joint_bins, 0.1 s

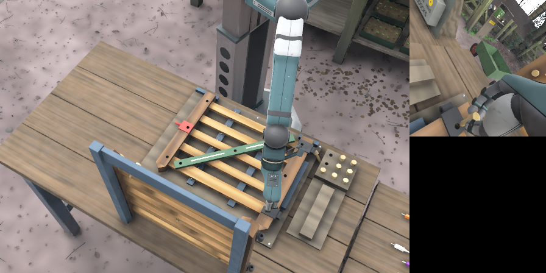R joints 52 71 59 12 -2, 526 -581 110, -1 -3 -100, 64 -77 1, 9, tips 15 36 124, 24 58 125, 6 61 125. Torso joints 797. Base. Camera 787 -1114 1397, -38 37 -85, 70 72 0

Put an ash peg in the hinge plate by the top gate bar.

128 129 130 123 123 0 128 126 128 128 129 128 128 128 128 128 128 128 128
